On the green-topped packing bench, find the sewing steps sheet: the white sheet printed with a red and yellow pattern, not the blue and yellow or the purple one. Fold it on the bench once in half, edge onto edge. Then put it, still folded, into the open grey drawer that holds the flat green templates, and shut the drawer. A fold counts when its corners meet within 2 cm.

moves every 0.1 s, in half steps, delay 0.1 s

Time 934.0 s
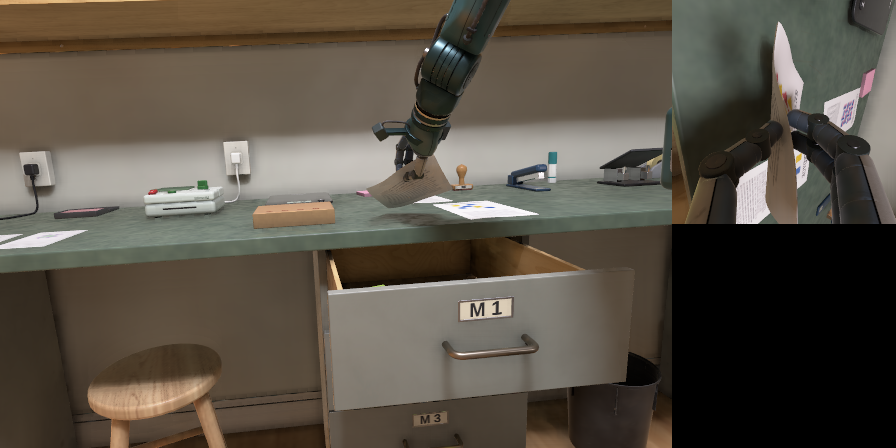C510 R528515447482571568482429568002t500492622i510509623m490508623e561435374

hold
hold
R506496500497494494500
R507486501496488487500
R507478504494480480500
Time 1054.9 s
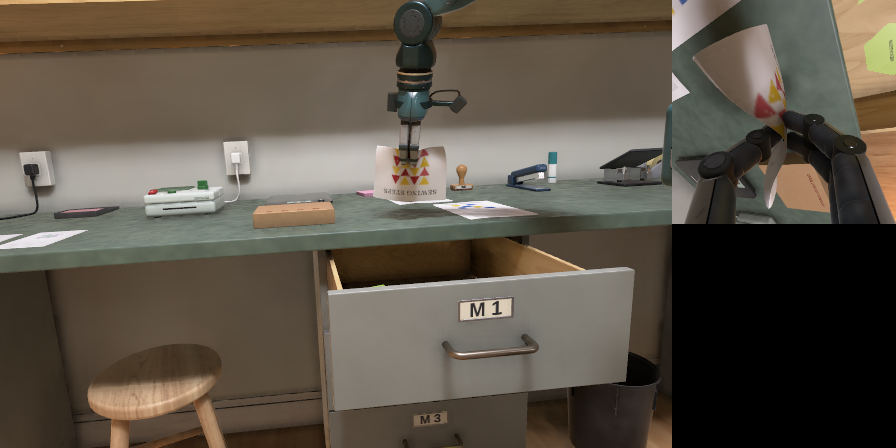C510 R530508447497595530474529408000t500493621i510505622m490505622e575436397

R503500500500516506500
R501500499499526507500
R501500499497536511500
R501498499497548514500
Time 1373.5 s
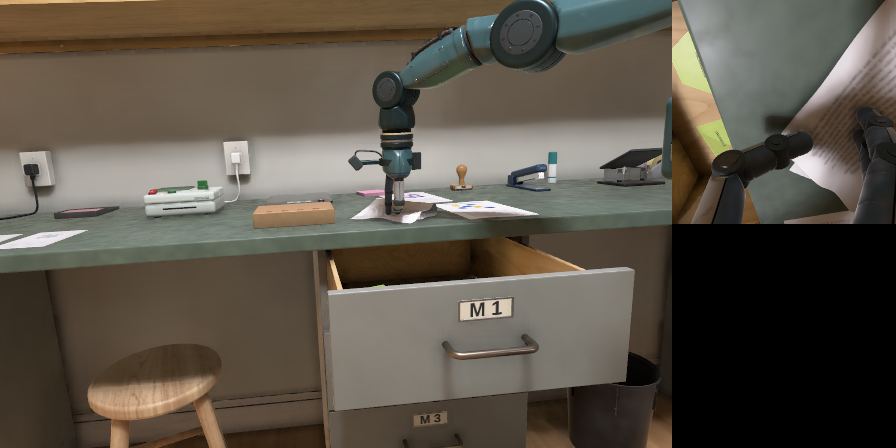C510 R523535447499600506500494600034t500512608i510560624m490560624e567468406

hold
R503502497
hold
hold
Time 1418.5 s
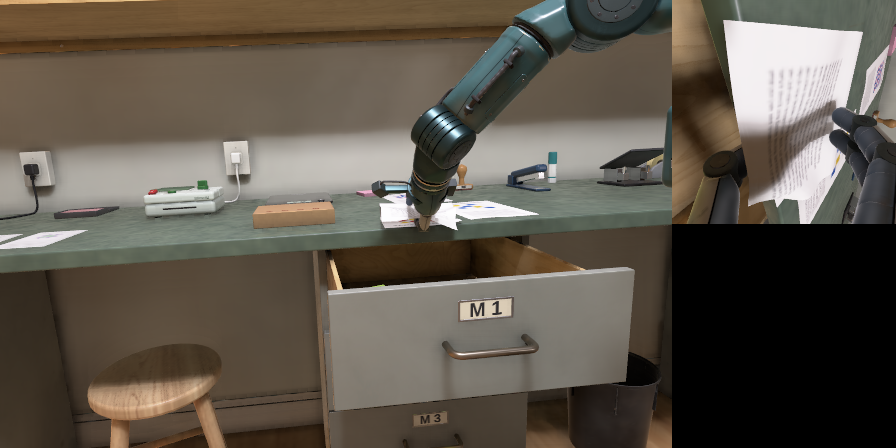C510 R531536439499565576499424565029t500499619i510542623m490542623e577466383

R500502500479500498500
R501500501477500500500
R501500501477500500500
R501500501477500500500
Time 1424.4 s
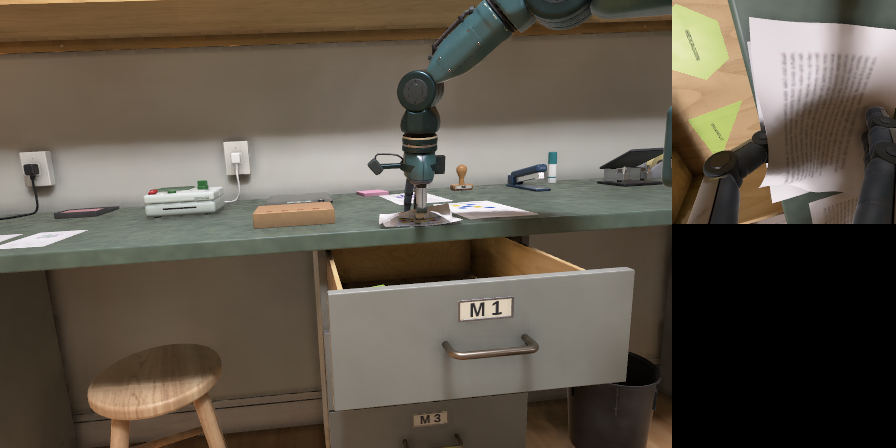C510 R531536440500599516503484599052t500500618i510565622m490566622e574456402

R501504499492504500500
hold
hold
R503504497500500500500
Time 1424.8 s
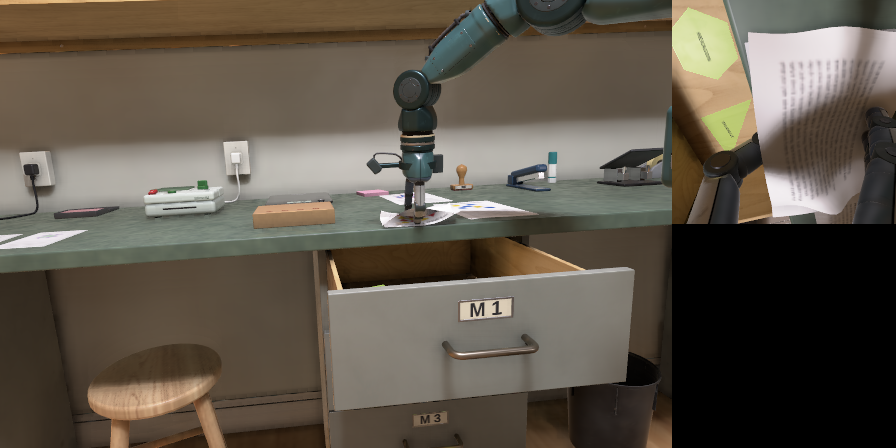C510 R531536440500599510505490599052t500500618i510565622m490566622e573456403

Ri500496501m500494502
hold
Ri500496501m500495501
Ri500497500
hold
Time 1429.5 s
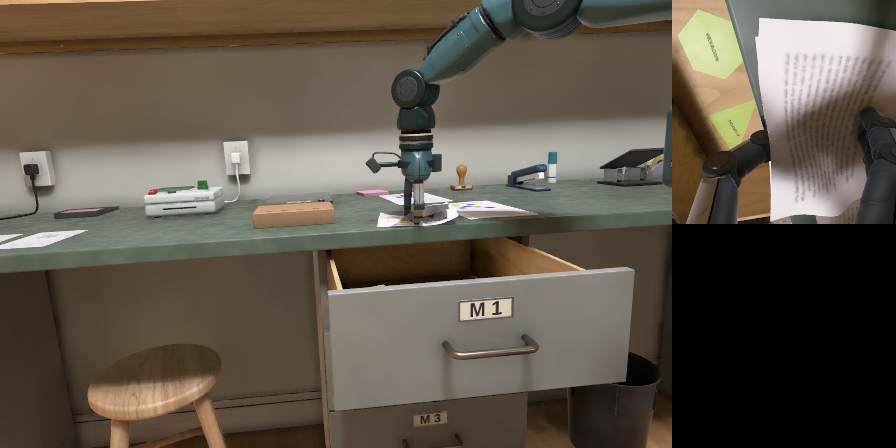C510 R531536440500600505505495600049t500498619i510561623m490563622e573457404

hold
hold
R504506496510500499500
R504506496518500499500
R504506496521500499500
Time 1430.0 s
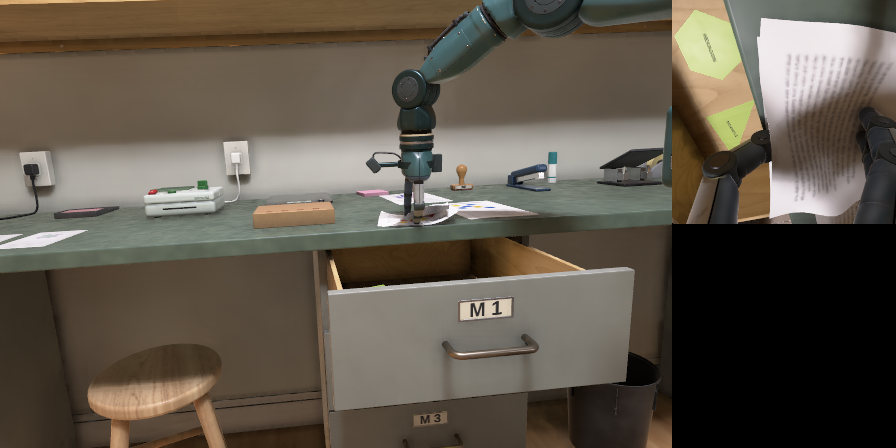C510 R531536440500600508505492600048t500499619i510561623m490561623e573456403

R504506496521500499500
R504506496521500499500
R501504496523500497500
R501504496524500499500
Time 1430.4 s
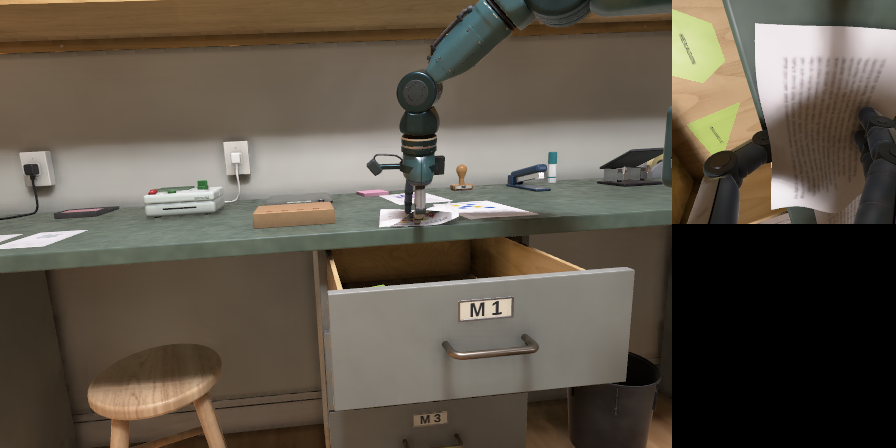C510 R531536440501597524505476597046t500500618i510560623m490560623e574454399

R501504496523500500500
R503504497523500500500e504506479
R503504497524500499500
R504504496523502497500
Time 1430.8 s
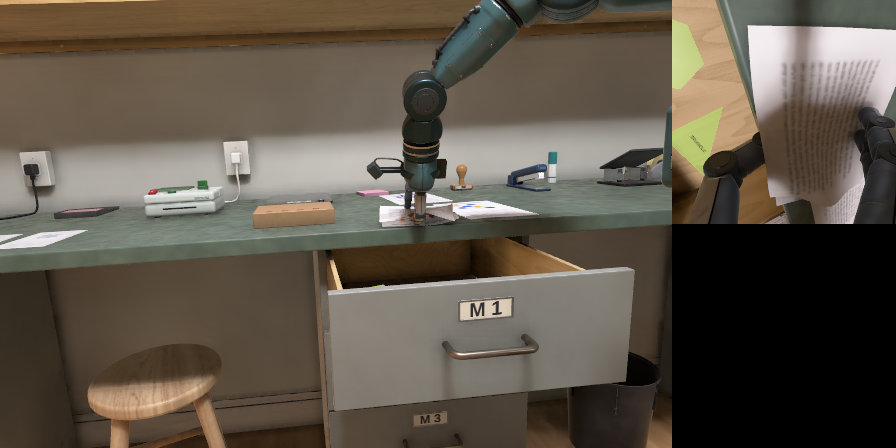C510 R531536439501592540505460592046t500500618i510560623m490560623e574454394

R501504496521502499500
R501502496518500499500
R501502496514500500500
R501502499496500501500
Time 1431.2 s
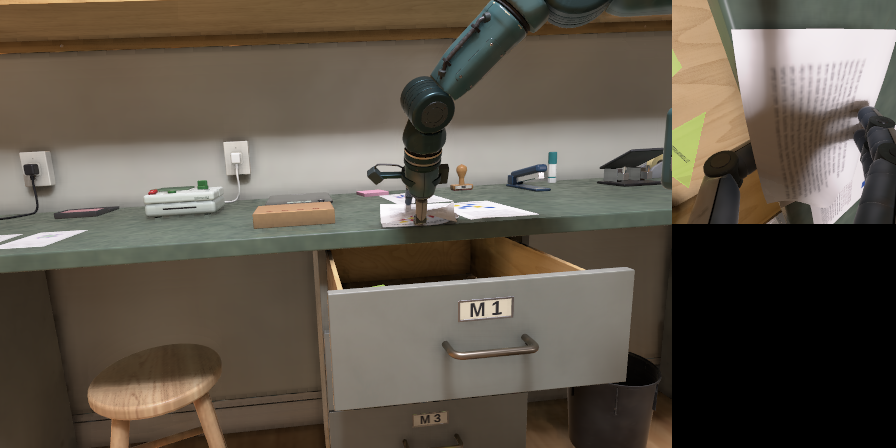C510 R531536439503585553505447585047t500499619i510560623m490560623e574457390

hold
hold
hold
hold
R501502499504500499500
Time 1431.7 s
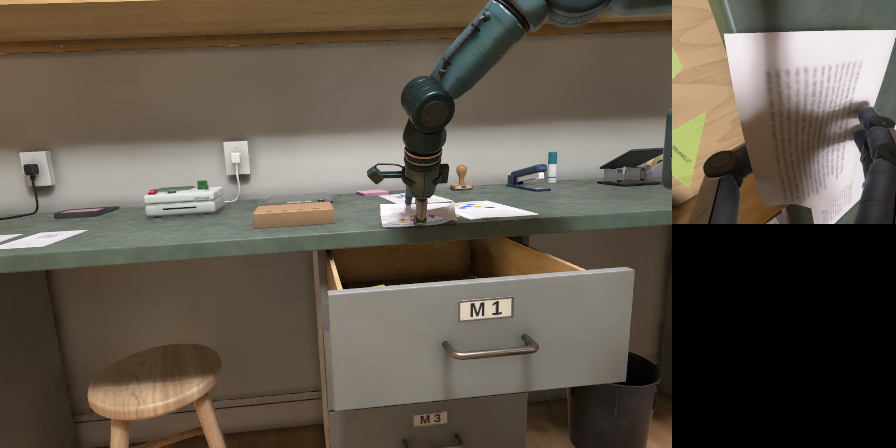C510 R531536439502586551505448586047t500500619i510560623m490560623e574456391

R501502499507500499500
R503504497507500499500
R503504497507500499500
hold
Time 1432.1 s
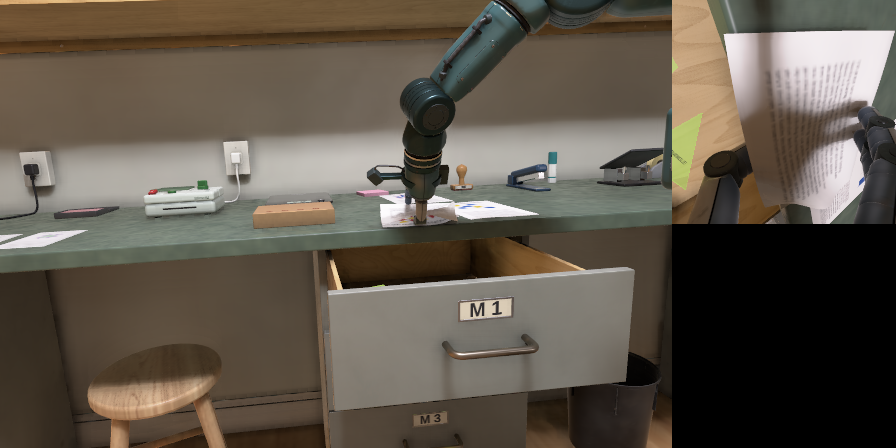C510 R531536439503584555504445584047t500500619i510560623m490560623e574457390

hold
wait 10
Ri500493501m500492501
Ri500481504m500480504
Ri500478504m500477504
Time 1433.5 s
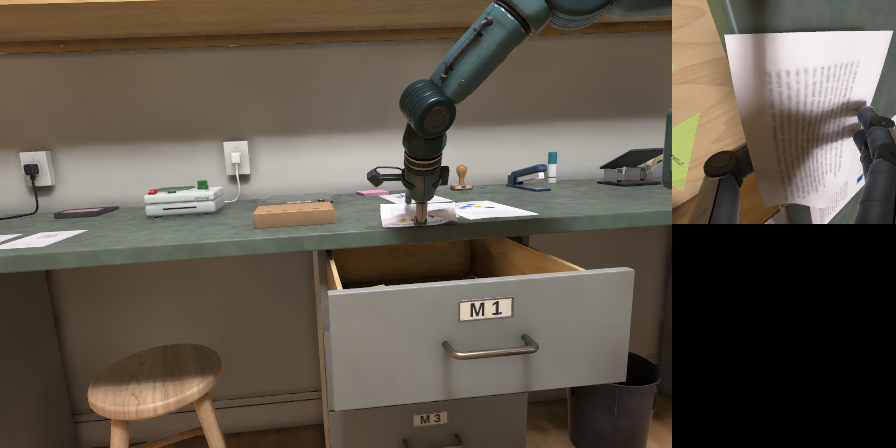C510 R531536439503583556504444583045t500500619i510559623m490559623e573457389

Ri500480502m500480502
Ri500486500m500486500
Ri500490498m500490498
Ri500492498m500492498
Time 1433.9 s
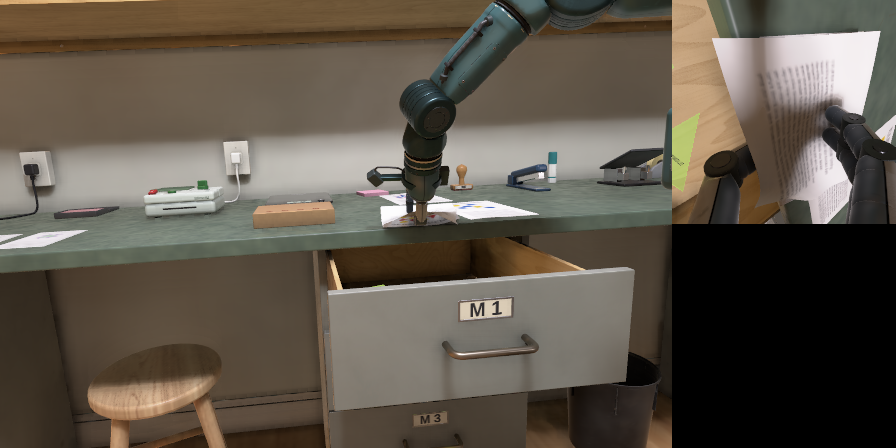C510 R531536439503583556504444583021t500500618i510536627m490535626e573457389

Ri500493497m500493497
Ri500494498
hold
hold
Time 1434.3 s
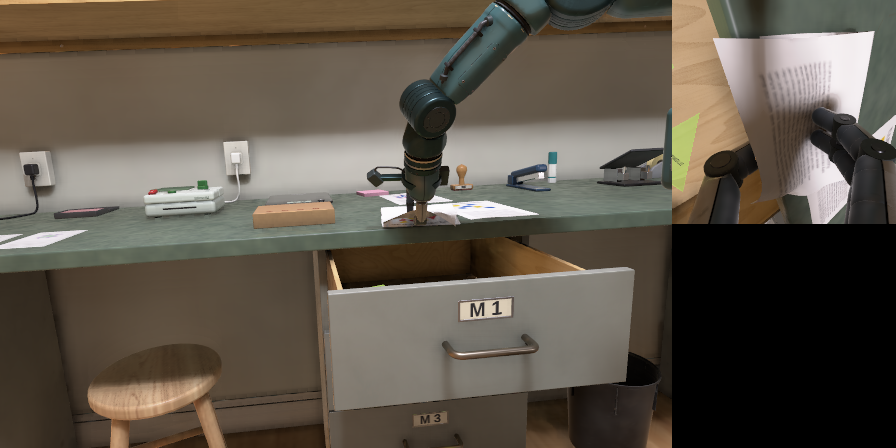C510 R531536439503583556504444582011t500500618i510525624m490525623e573457389

hold
R503502500493502501500
R501502501484502501500
R501502501482502501500
R501502501482502501500
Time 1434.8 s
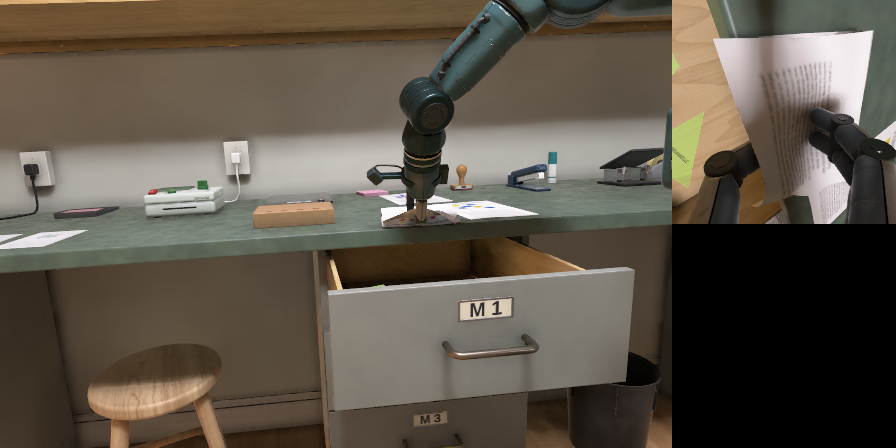C510 R531536439503586552505448585011t500500618i510525624m490525623e573456391

R501504501482502501500
R501504501482502501500
R501504501484502501500
R503504500489502500500
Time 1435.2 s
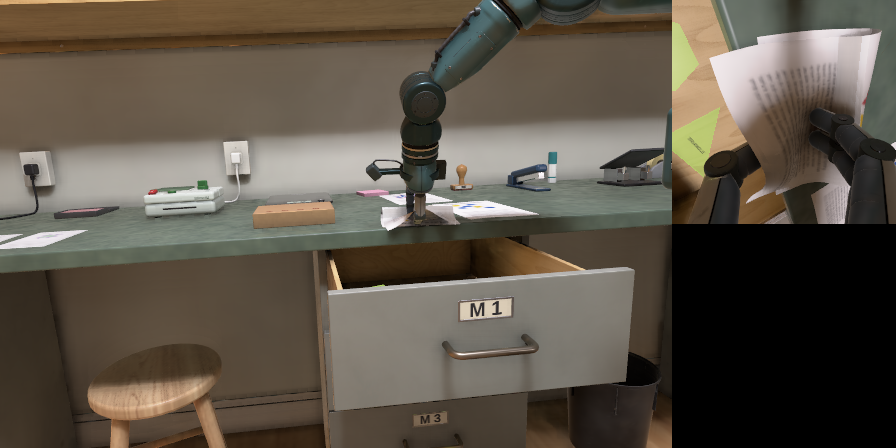C510 R531536439503592538507462592011t500500618i510525623m490525623e573454395

R503504500494502500500
hold
hold
hold
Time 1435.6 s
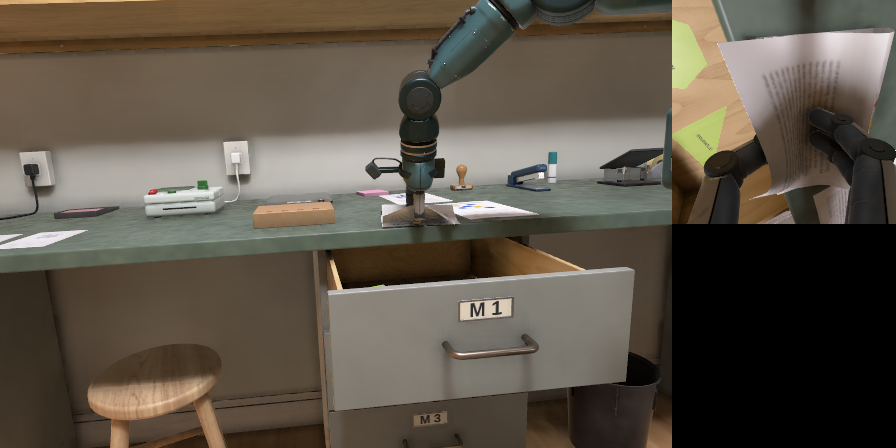C510 R531536439503594535508465593011t500500618i510525623m490525623e573454396

hold
R503504497510500499500
R504504496521500499500
R503504494525500497500
R501504496527500499500
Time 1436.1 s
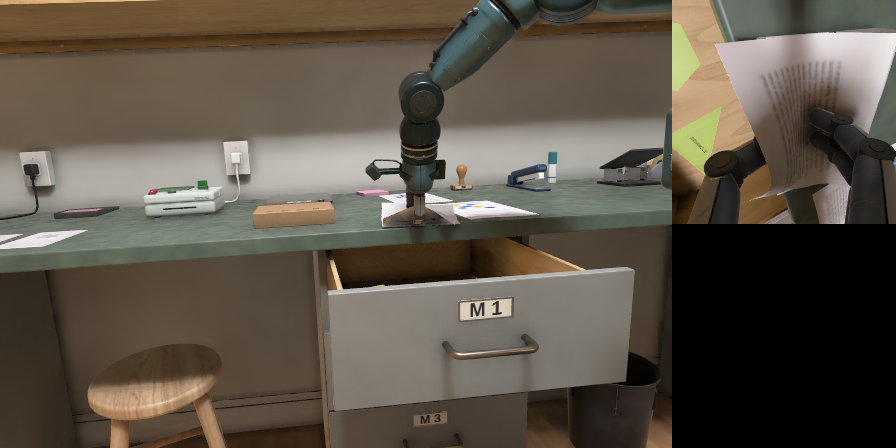C510 R531536439504591542508458590010t500500618i510525623m490525623e573455394

R501504496527500499500
R503504494528500497500
R503504497528500497500
R501502496525500497500t500496502
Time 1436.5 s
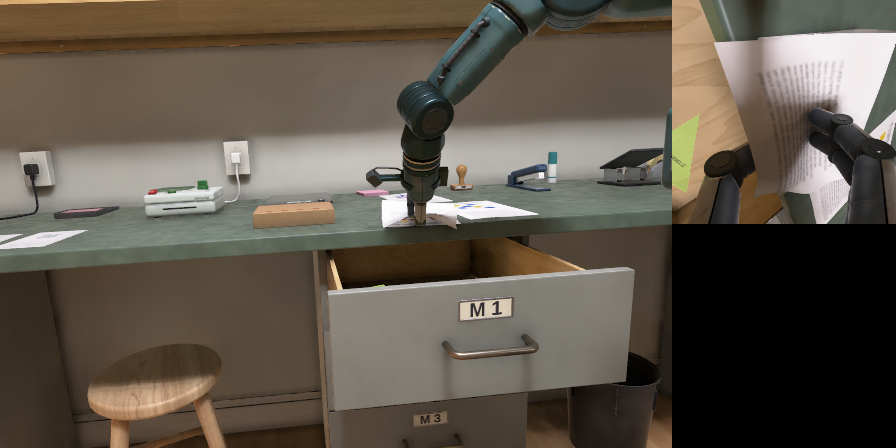C510 R531536439506580559507440580011t500500618i510525623m490525623e572458389

R501502496521500499500t500495502
R503502497516500499500t500496502
R501502499508500500500t500497501
hold
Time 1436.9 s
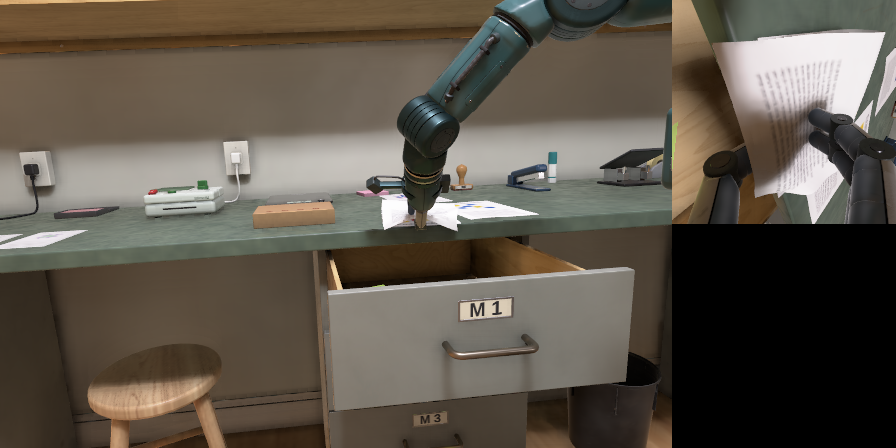C510 R531536439507570571506429570012t500499619i510525623m490525623e571462385

hold
Ri500509500m500509500
Ri500517500m500516500
hold
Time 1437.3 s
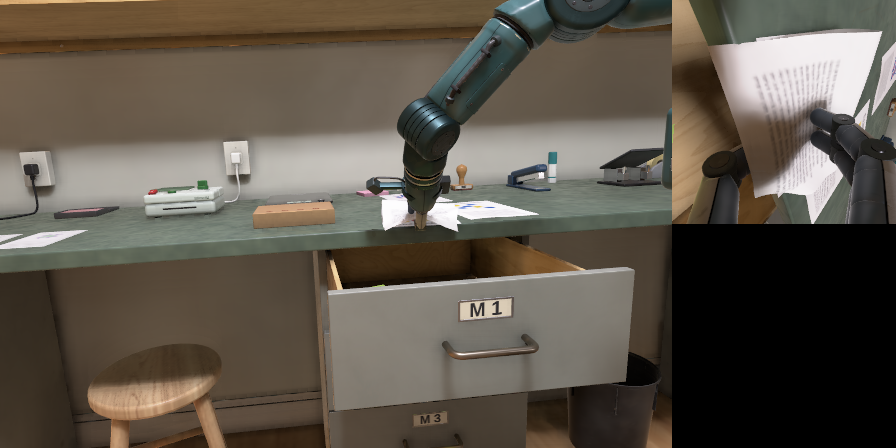C510 R531536439507569572506428569015t500499618i510528624m490529623e571462385

hold
hold
Rm500502500
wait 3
R501502499504500499500
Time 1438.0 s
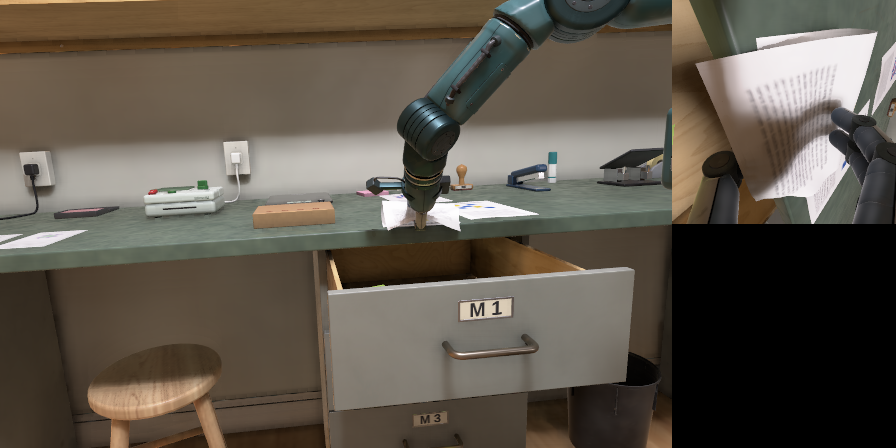C510 R531536439507569572506428569028t500499618i510541623m490541623e571462385

R503498500508500500500
R504494501508500500500
R504490504508500500500
R503488503506500500500t500500501
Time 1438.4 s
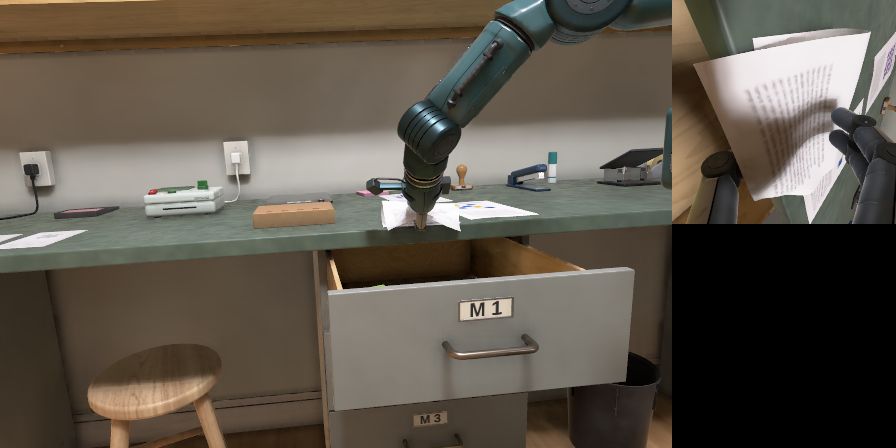C510 R531535439507566575505425566030t500497619i510541623m490541623e571463384

R501488501
R501490501
R503494503
R501496501
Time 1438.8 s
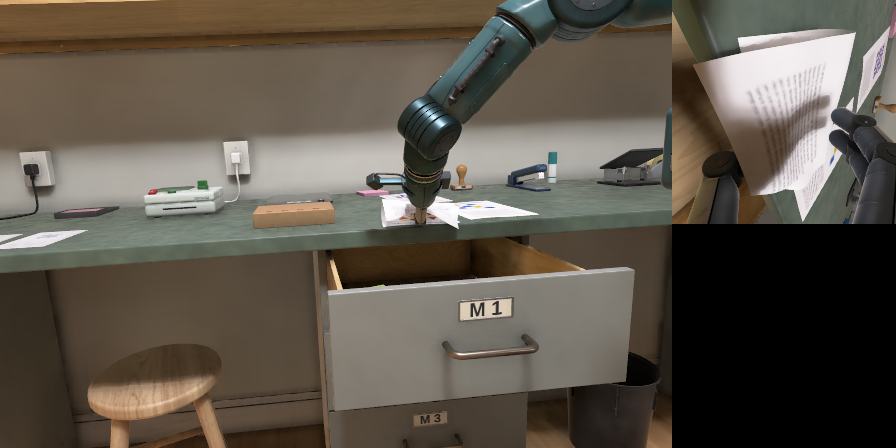C510 R531533440507564576505423564030t500497620i510541623m490541623e572462384

hold
R501500499
hold
Rt500491502
Rt500490502
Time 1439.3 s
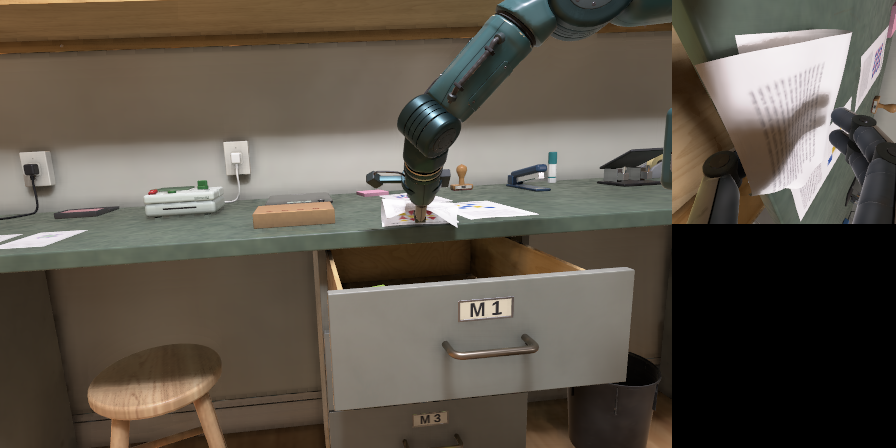C510 R531532440507564576505423564030t500497620i510541623m490541623e572462384

hold
hold
Rt500498500
hold
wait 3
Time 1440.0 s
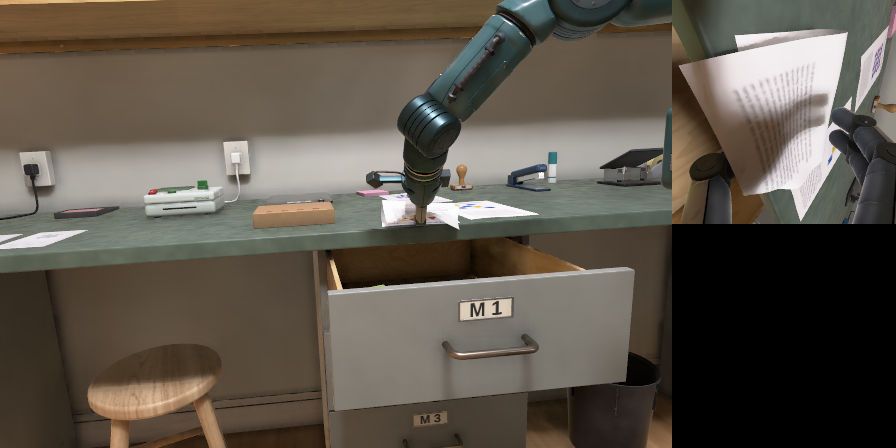C510 R531532440507564576505423564040t500487622i510541623m490541623e572462384

hold
R501500501
R501498504
R501496507
R503496508
R503498508
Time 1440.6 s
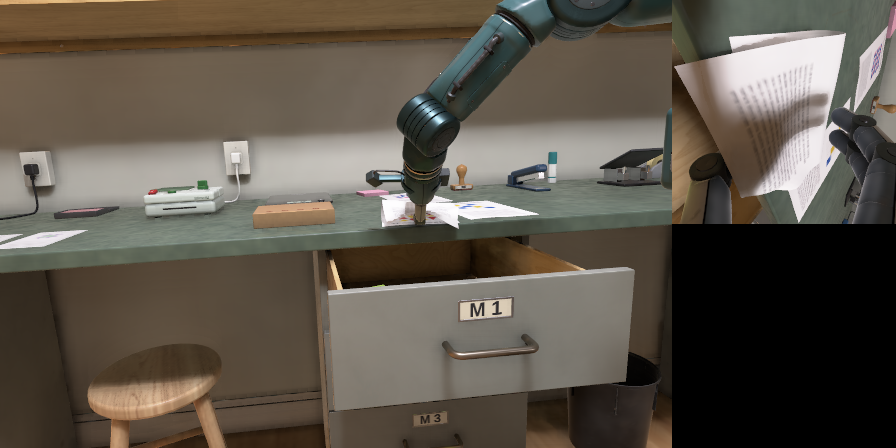C510 R531532441507564576505423564040t500487622i510541623m490541623e572462385

R503498506
hold
R503500500
hold
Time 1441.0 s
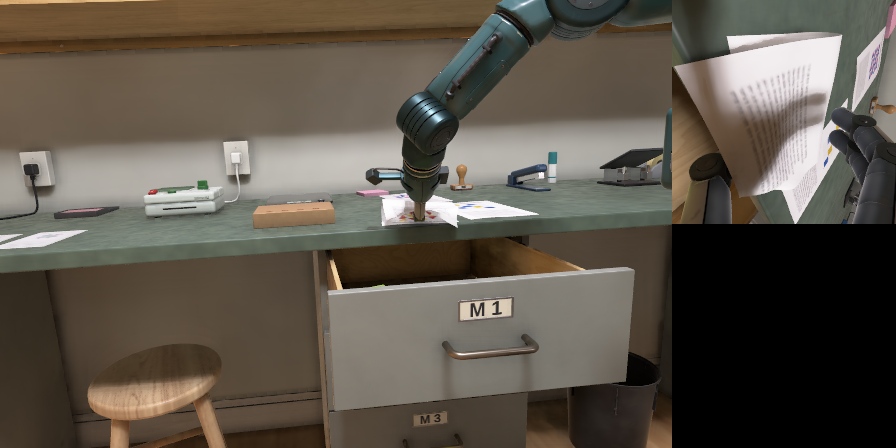C510 R532531443507564576505423564040t500487622i510541623m490541623e572462385

hold
Rt500492500
hold
hold
hold
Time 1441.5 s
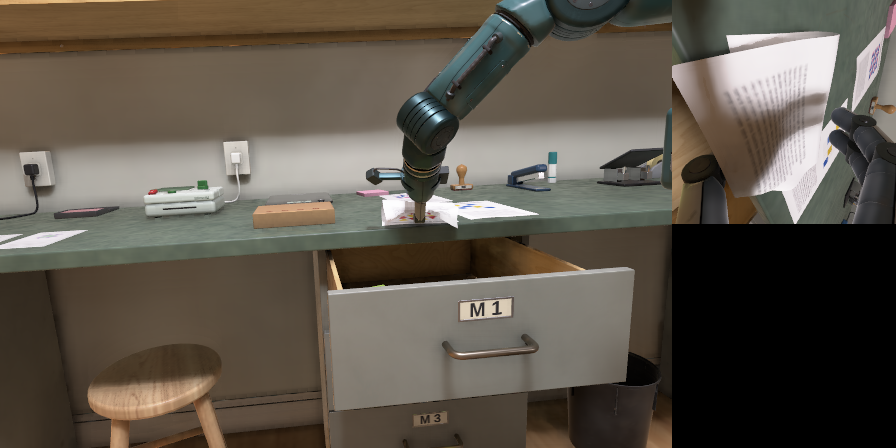C510 R532531443507564576505423564047t500480622i510541623m490541623e572462385

hold
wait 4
R503498497508500500500
R501496496516500499500
R501496496518500499500
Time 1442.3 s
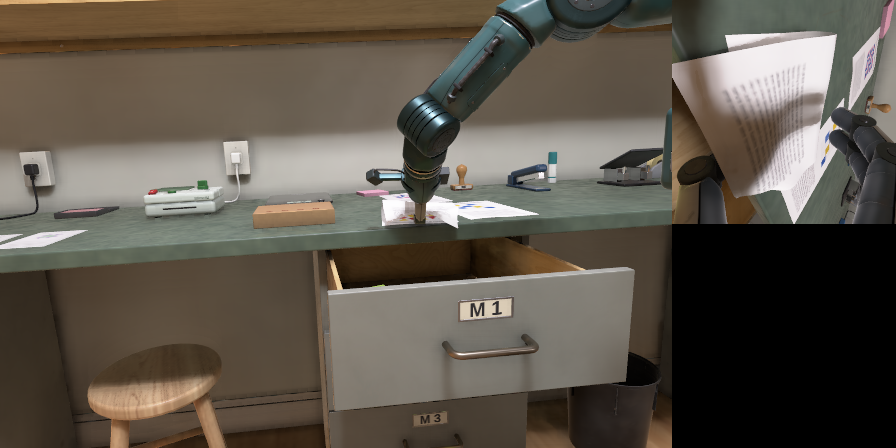C510 R532531443507561579505421561048t500479622i510541623m490541623e572462385

R500498494518500499500
R501496496516500499500
R501498496511500500500
hold
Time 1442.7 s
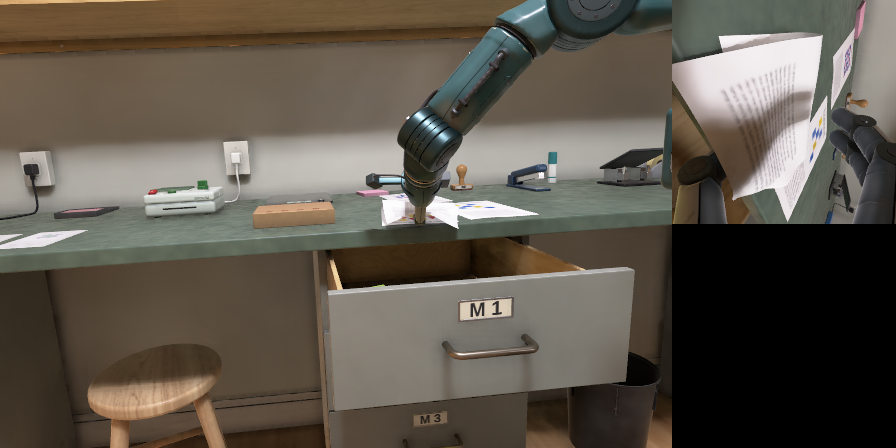C510 R531529442508551586504414551048t500479622i510541623m490541623e571465383

hold
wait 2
Ri500492500m500492500
Ri500482500m500482500
Ri500480499m500480499
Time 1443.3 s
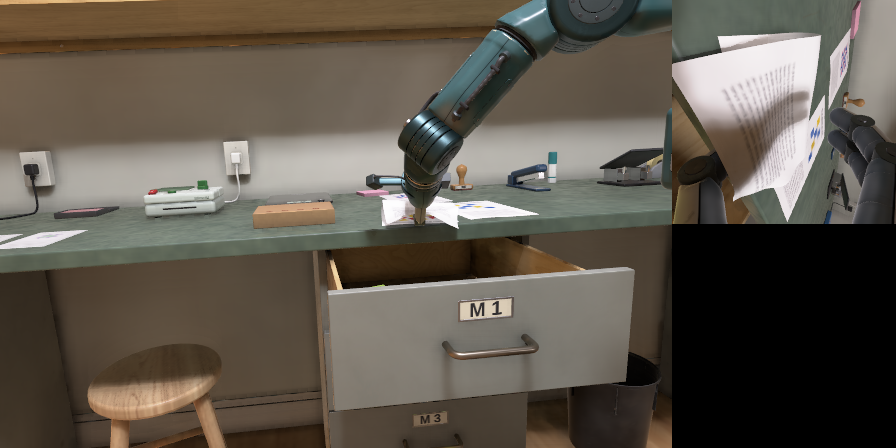C510 R531529442508550586504413550045t500479622i510538623m490538623e571466382

Ri500479496m500479496
Ri500480495m500480495
Ri500482495m500482495
Ri500484496m500485496
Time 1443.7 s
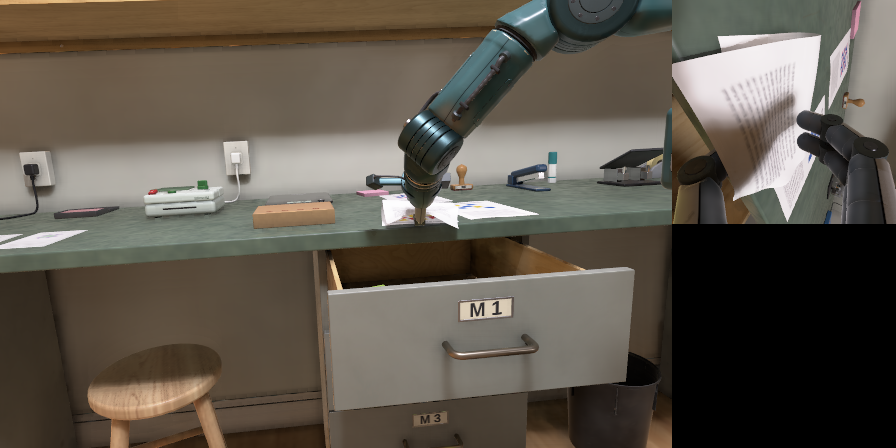C510 R531529442508550586504413550020t500479622i510513620m490513620e571466382

Ri500485495m500486495
Rm500489496
hold
hold
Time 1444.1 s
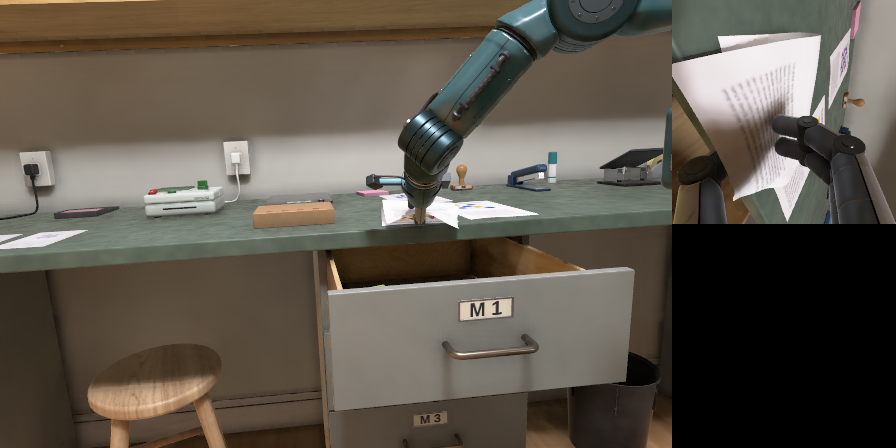C510 R531529442508550586504413550005t500479622i510497615m490498615e571466382

hold
R501504501492500500500
R503508503482500501500
R501510504477500503500
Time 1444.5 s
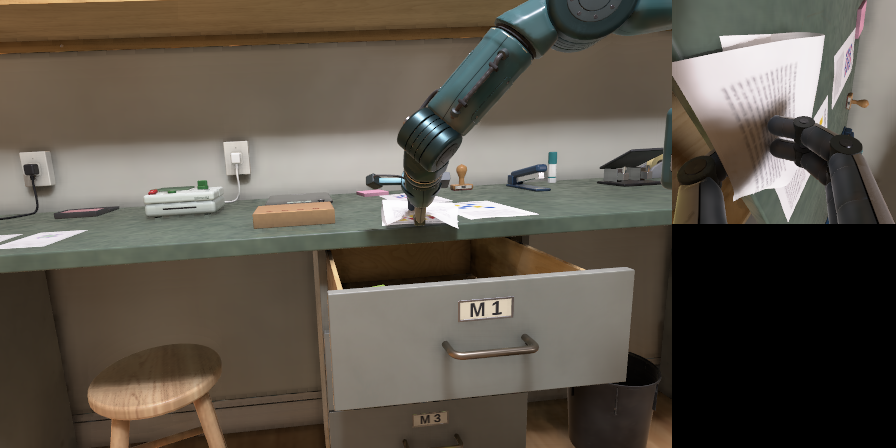C510 R531530443508554584504416554003t500479622i510496614m490496614e571466383

R503510506477500503500
R501508504477500503500
R503506506479500501500
R503504506479500501500
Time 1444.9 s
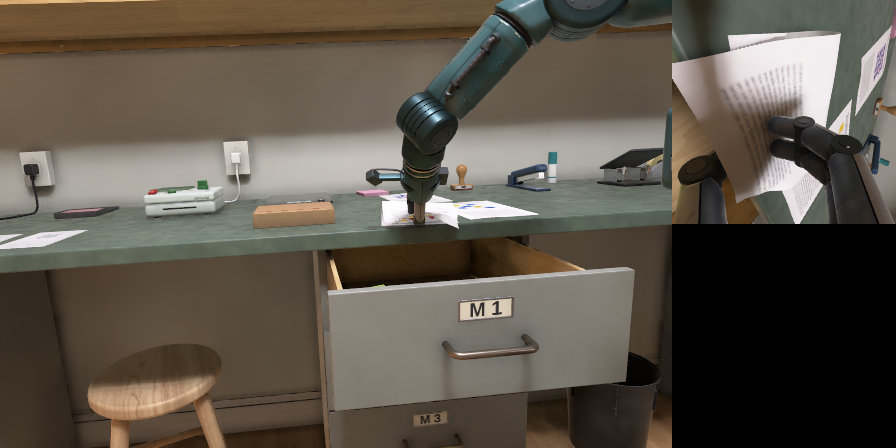C510 R532532444507569572506427568001t500481622i510496614m490495614e572461387

R501504504477500503500
R503504503482500501500
R503504503487500501500
hold
